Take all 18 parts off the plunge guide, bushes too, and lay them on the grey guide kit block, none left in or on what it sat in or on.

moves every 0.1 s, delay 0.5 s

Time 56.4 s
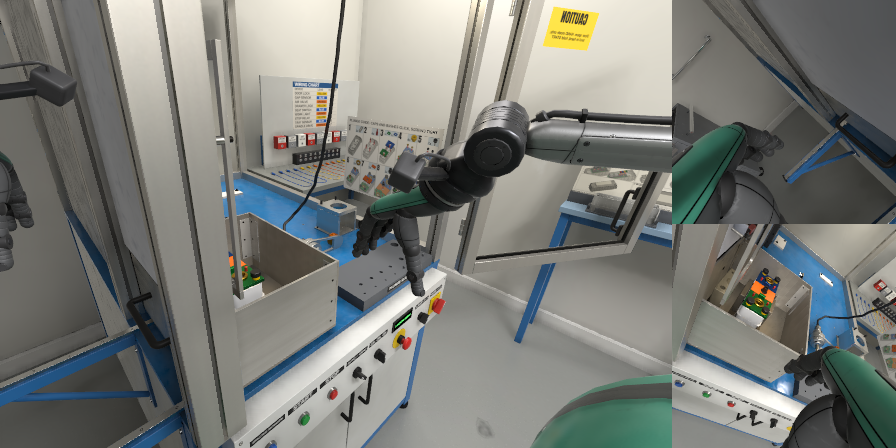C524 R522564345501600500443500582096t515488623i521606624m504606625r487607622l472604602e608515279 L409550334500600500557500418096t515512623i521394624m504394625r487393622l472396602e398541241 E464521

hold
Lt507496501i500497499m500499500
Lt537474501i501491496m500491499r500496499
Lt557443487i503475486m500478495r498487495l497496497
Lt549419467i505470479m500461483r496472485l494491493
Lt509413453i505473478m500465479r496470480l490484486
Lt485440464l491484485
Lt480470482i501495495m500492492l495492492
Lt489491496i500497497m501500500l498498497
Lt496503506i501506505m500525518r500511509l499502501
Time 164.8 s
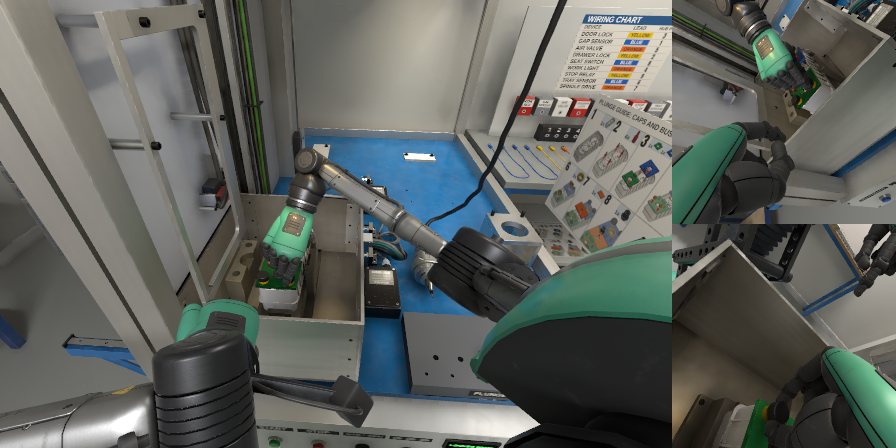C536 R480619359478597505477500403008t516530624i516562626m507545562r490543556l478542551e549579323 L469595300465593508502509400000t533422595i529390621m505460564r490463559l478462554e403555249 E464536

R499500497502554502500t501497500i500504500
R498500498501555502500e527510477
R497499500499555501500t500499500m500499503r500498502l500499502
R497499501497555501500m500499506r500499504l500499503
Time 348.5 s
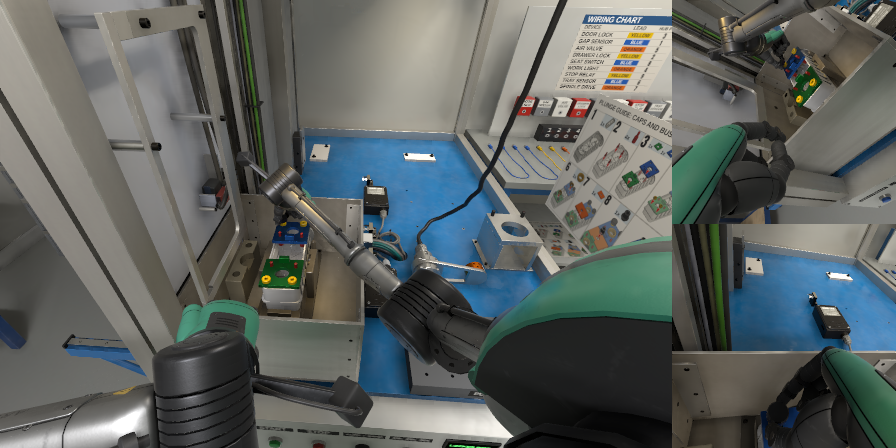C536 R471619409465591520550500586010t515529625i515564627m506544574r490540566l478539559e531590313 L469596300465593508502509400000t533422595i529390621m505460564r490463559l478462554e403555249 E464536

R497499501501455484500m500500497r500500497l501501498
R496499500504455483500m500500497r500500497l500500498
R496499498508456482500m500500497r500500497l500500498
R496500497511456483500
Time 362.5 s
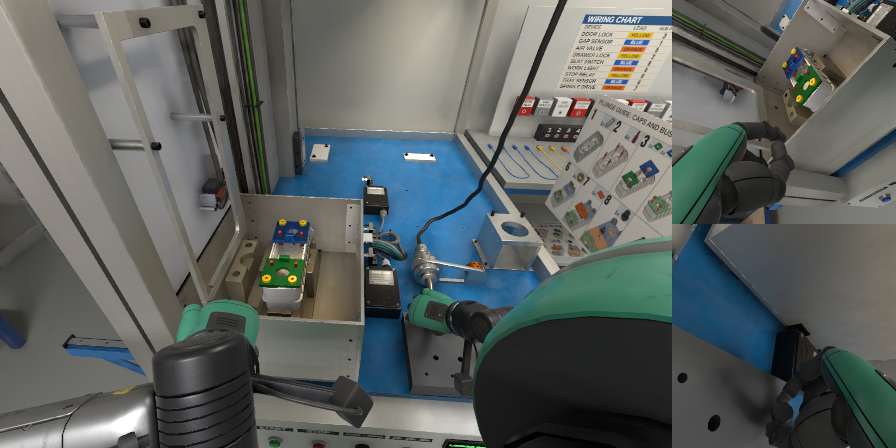C536 R552650352525586544412500548009t515530624i515564625m507544566r490542559l478541553e586599242 L469595300465593508502509400000t533422595i529390621m505460564r490463559l478462554e403555249 E464536

R501498501496500502500t500498500m500500502r500500502l500500502
R500497501496500502500i500501500r500500503l500500503
R500495501496500502500i500501500m500500502r500500503
R500488500497500502500m500500502r500500503
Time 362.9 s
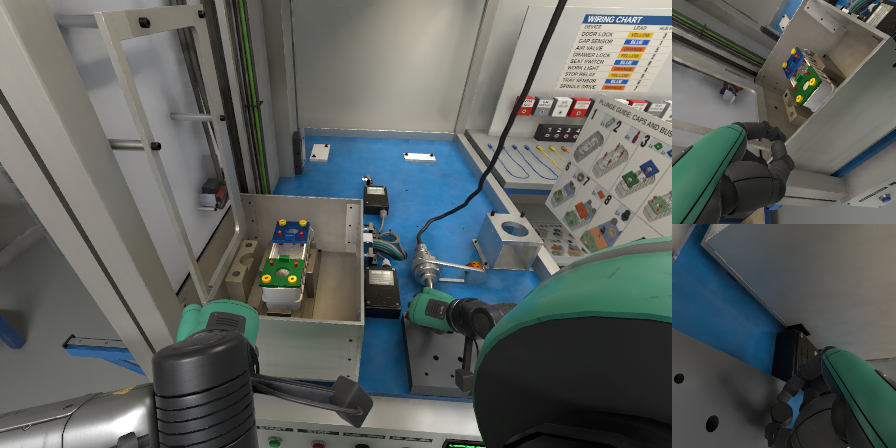C536 R552650352523588541412500548012t515528624i515566625m507545566r490542559l478541553e587599244 L469595300465593508502509400000t533422595i529390621m505460564r490463559l478462554e403555249 E464536

R502482499497500502500l500500502
R508478495496501503500m499500502r500500502
R516477490494503504500m499500502r500500502
R528486482490505506500m500500502
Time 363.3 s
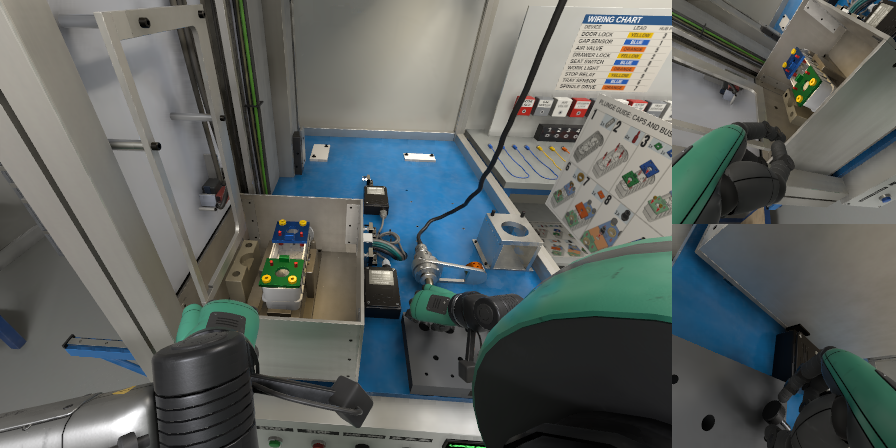C536 R552649352520591536412501548015t515526624i515568625m507544567r490541561l478541555e589598247 L469595300465593508502509400000t533422595i529390621m505460564r490463559l478462554e403555249 E464536

R538496475488506507500t500499500m500500502r500499501l501499501e506489482
R542501473488507508500m500500502r500499501
R540502474488507508500m500500502
R534502478489506506500m500500502
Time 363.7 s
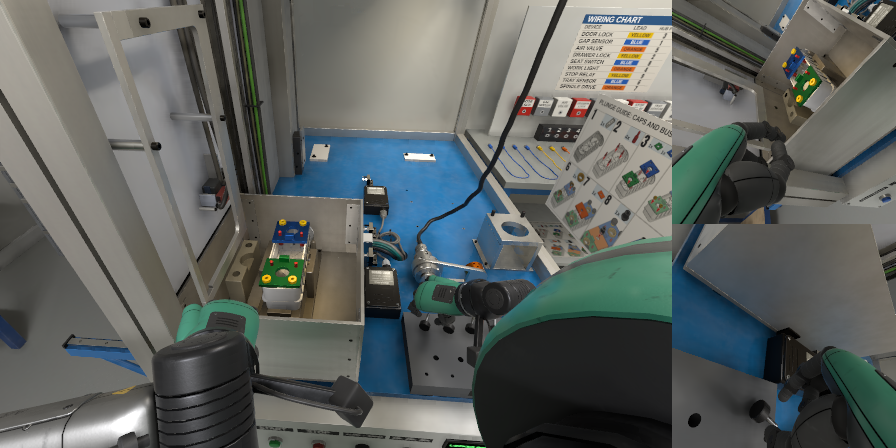C536 R555641351517594530413500549015t515526624i515568625m506544570r490541564l478541558e592595246 L469595300465593508502509400000t533422595i529390621m505460564r490463559l478462554e403555249 E464536

R527501482491505505500l500499501
R520501487494503504500m500500502
R514501491496502502500m500500501
R508501495l501500500
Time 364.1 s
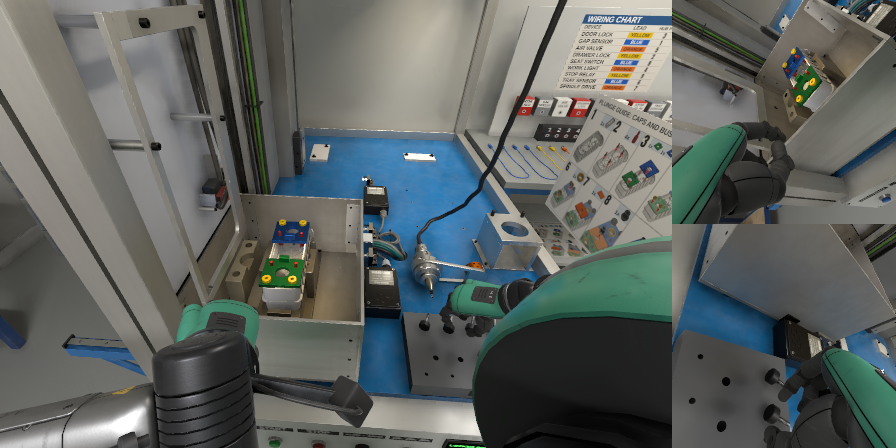C536 R570639340508599513418499558016t515525624i515569625m506544572r490541566l478540559e594590238 L469596300465593508502509400000t533422595i529390621m505460564r490463559l478462554e403555249 E464536

hold
R500500500499500500500
hold
R499500501
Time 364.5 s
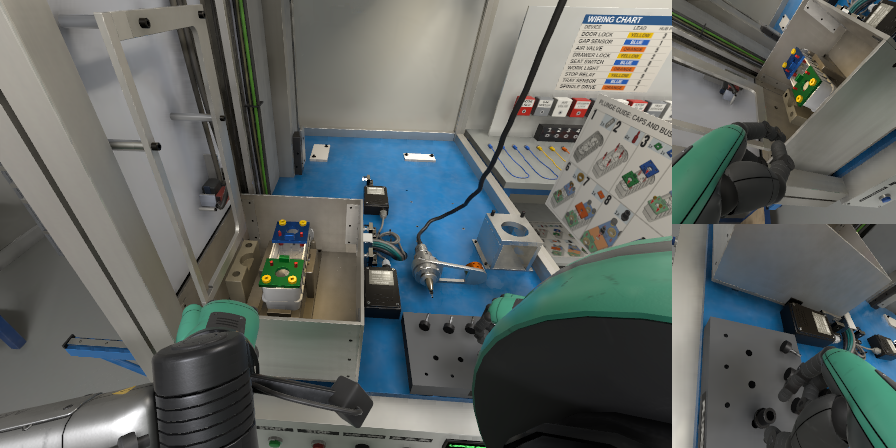C536 R581640332501600502422499563016t515525624i515569625m506544574r490540566l478539559e595588235 L469596300465593508502509400000t533422595i529390621m505460564r490463559l478462554e403555249 E464536

R496505504
R493510508
R493512509500500501500
R495513507
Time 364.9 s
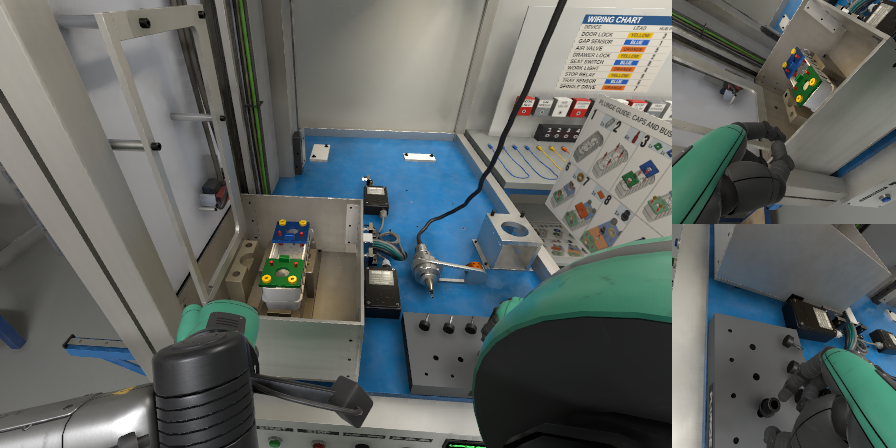C536 R582640331500600500422500563016t515525624i515569625m506544574r490540566l479539559e595588236 L469596300465593508502509400000t533422595i529390621m505460564r490463559l478462554e403555249 E464536

R497512504
R498510502
R499505501
hold
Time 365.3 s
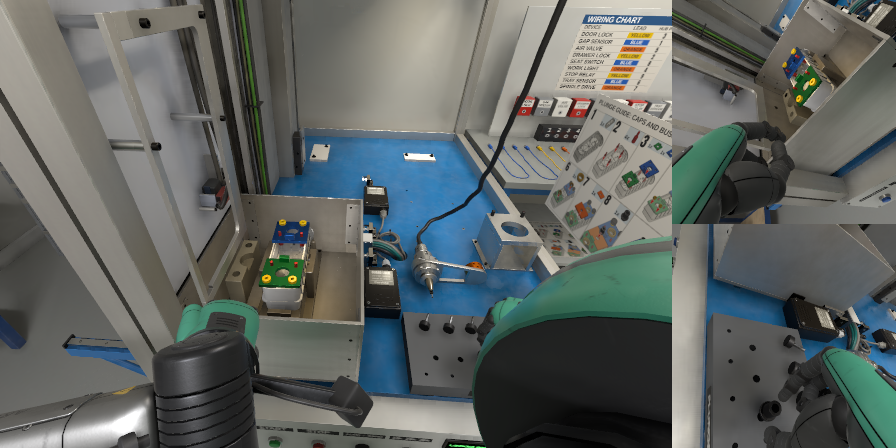C536 R580643333500600500422500563016t515525624i515569625m506544574r490540566l479539559e595590239 L469596300465593508502509400000t533422595i529390621m505460564r490463559l478462554e403555249 E464536

hold
Rt500502500i500498500
Rt500504500i500495500
hold
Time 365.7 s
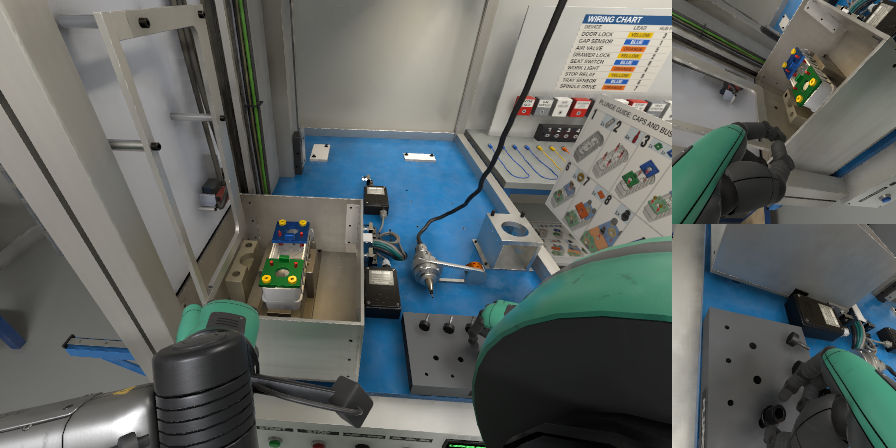C536 R579648335500600499422500563016t515525624i515569625m506544574r490540566l479539559e594591240 L469596300465593508502509400000t533422595i529390621m505460564r490463559l478462554e403555249 E464536

Rt500503500i500495500
Rt500503500i500495500
Rt500503500i500495500
Rt500503500i500495500
Rt500501500i500497499
Rt500506498i501493497m500500498r500500499l500500499
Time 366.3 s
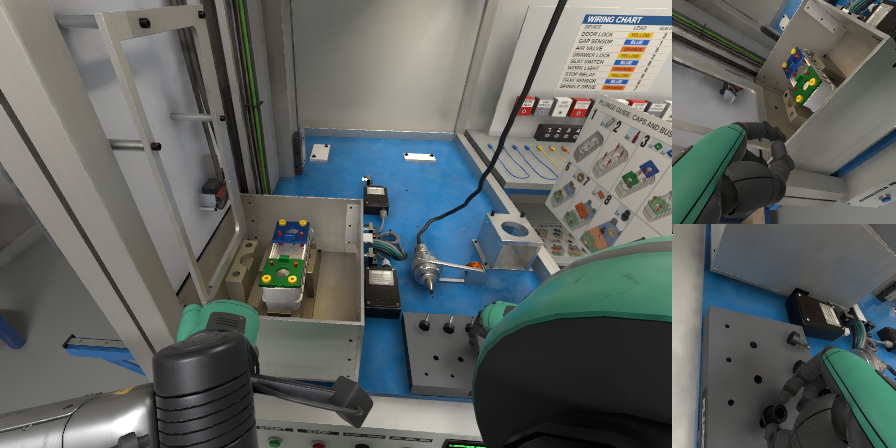C536 R579648335500600500422500563010t515529624i515564625m506544574r490540566l479539559e594591240 L469596300465593508502509400000t533422595i529390621m505460564r490463559l478462554e403555249 E464536

Rt501510497i502490496m500500497r500500497l500500497
Rt501512497m500500497l501500497
Ri501490497m500500497r500500497
Ri501490497m500500497r500500497l501501498
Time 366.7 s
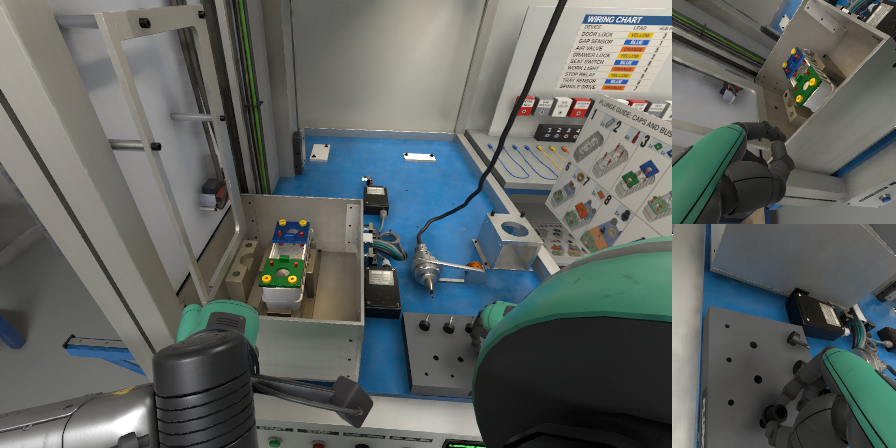C536 R579648335500600500422500563007t515530624i515560626m506544574r490540566l479539559e594591240 L469596300465593508502509400000t533422595i529390621m505460564r490463559l478462554e403555249 E464536

Rm500500497l500500498
Rt501510497m500500497r500500497l500500498
R500499500m500500497l500500498
R500492500t501509497i502491497m500500497r500501497l500501498
